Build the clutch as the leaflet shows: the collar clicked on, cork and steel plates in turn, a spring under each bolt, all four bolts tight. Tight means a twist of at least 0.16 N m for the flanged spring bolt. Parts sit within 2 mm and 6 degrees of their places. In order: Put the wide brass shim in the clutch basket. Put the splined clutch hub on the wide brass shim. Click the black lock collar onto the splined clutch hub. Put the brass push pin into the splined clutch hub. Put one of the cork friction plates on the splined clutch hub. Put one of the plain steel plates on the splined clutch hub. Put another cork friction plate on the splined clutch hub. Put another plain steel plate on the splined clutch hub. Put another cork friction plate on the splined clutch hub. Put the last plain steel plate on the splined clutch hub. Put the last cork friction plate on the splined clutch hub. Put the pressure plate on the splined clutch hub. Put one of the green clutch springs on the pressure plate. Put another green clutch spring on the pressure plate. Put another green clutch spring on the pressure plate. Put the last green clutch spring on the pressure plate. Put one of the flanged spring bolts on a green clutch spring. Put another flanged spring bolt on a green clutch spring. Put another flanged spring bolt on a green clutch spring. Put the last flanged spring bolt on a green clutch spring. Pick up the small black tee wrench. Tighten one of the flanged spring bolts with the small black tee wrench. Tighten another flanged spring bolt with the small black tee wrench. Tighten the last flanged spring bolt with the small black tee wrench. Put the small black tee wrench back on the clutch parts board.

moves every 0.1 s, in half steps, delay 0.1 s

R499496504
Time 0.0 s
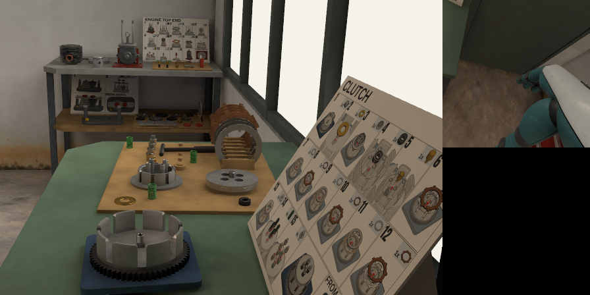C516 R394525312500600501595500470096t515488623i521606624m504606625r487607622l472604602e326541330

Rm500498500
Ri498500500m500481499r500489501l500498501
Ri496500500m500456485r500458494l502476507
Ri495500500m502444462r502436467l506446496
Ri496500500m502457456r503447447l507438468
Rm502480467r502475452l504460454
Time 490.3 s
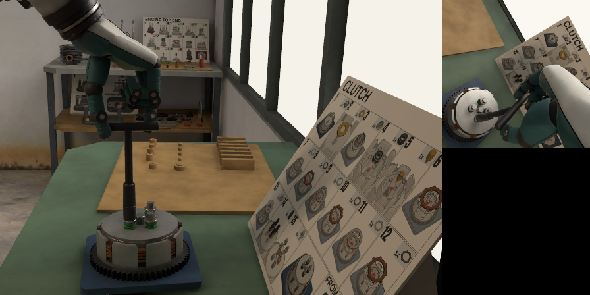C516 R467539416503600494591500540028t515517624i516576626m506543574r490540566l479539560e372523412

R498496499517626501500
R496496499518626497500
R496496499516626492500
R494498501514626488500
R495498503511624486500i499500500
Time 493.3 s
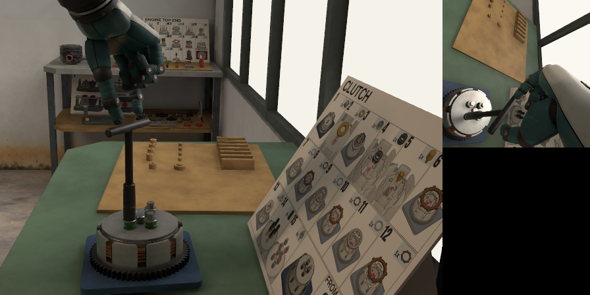C516 R467534416521598495523500597028t515517624i515577626m506543574r490540566l479539560e381511402

R496530499502424488500
R499512502501462493500
hold
hold
hold
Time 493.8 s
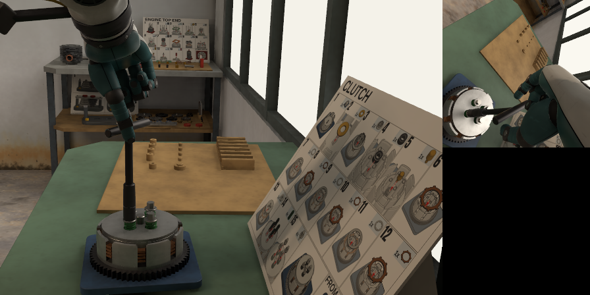C516 R467540416528596505481500598028t515517624i515577626m506543574r490540566l479539560e386508404

R496496502500502500500
R499496502499510502500
R500496503499542507500
R499494504500574513500
R498494506502594514500
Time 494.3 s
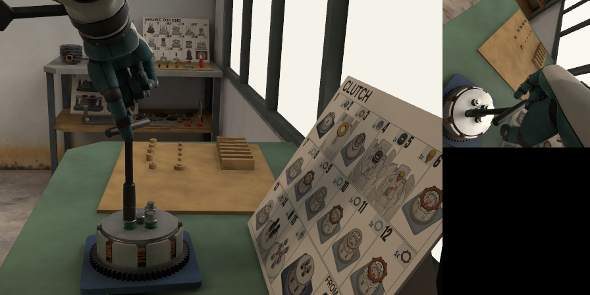C516 R467540416525597500500500600028t515517624i515577626m506543574r490540566l479539560e381512403

R498494506504596514500
R501496506507584511500
R502496504507570508500
R500496503505560507500
R500496503505554507500
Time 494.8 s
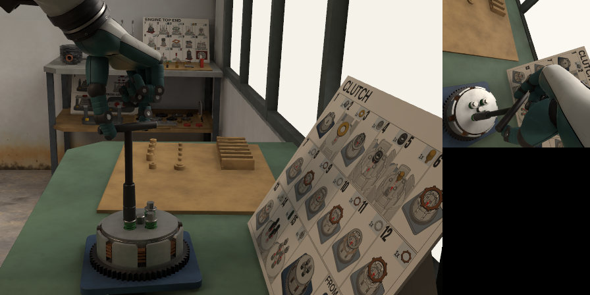C516 R467539416510599491567500574029t513516624i515577626m506543574r490540566l479539560e374519405

R499496502503536502500t504501500
hold
Rt506502500
Rt507502500i499499499
R498496503499502502500t508502500
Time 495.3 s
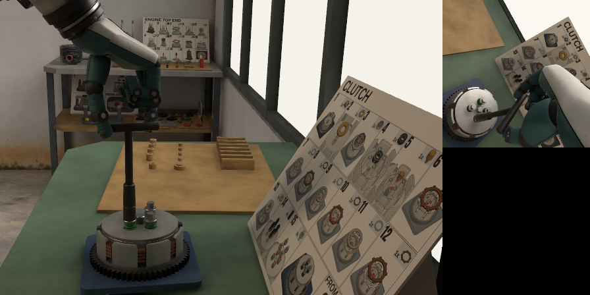C516 R467539416506599492580500559029t511516624i516577626m506543574r490540566l479539560e373521407

hold
Rt509502501
R499494502500498500500t507504500i499498500
R499494502498476496500t505498501i499504501
R500494500495452493500t503485502i499516502
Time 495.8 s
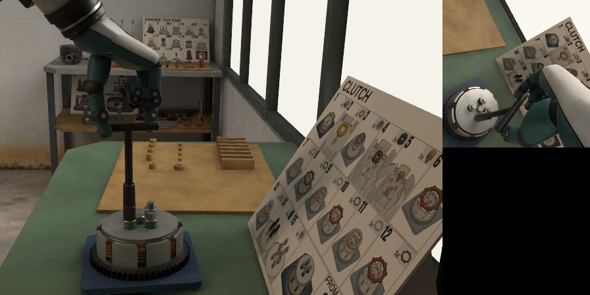C516 R467539416507599491576500564029t515516625i516577625m506543574r490540566l479539560e373520407

R501494498502454501500t501476500i500521501
R503494500510480513500t498478498i500521498
R503494500514532514500
R500496500513580510500t499495499
R496498502508582506500i500503499
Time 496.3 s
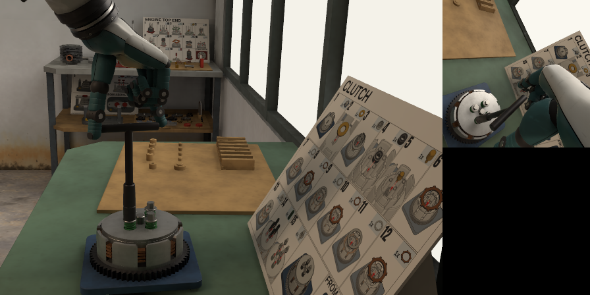C516 R468539416501600498580500560066t515491624i515600626m506543574r490540566l479539560e375518405

R498494503504556501500
R499496502500528500500
hold
hold
R499496502
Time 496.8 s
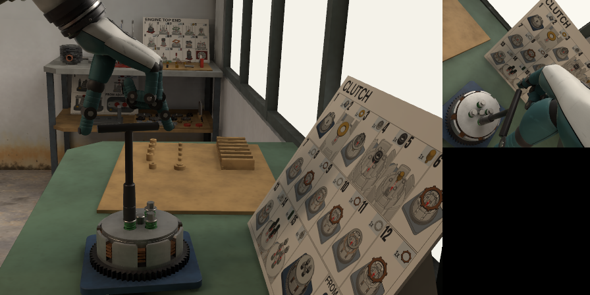C516 R468539416500600500593500537066t515491624i515600625m506543574r490540566l479539560e373521409

hold
Rt500506500i500497500
Ri500497500
Rt500506500i500498500
Rt500505500i500502499
Rt500506500
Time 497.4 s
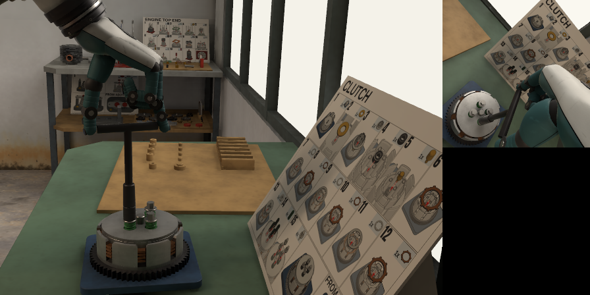C516 R468539416500600500593500537056t515498624i515594627m506543574r490540566l479539560e373521409

Rt500502500i500507498
Rt500507501i500499500m500500499r500500499l500500499
Rt500512501i500492501m500500497r500500497l501500497
Rt500516501i500488502
Rt501516501m500500497r500500497
Rt501517501i500490501m500500497r500500497l501500497
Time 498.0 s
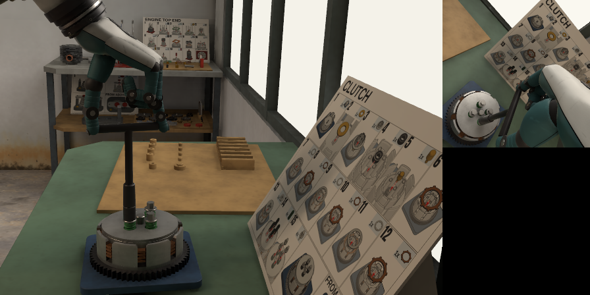C516 R468539416500600500593500537053t515500624i515592627m506544571r490540564l479539557e373521409

Rm500500497
Rm500500497r500500497
Rm500500497r500500497l500500498
hold
Rm500500497r500501497l500500498
R498500503
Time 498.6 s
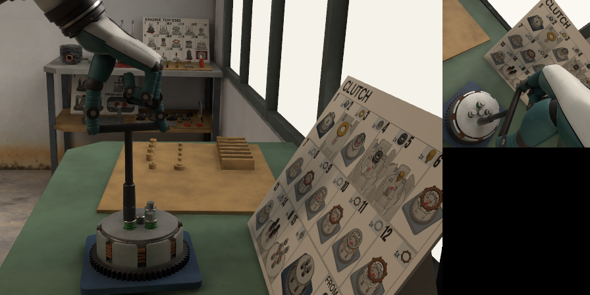C516 R468539416500600500593500537053t515500625i515592627m506544565r490540558l479539553e373521409

hold
Rm500501498r499501499l500501499
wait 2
R497490500r500502499l500501499
R497482500
R499472502
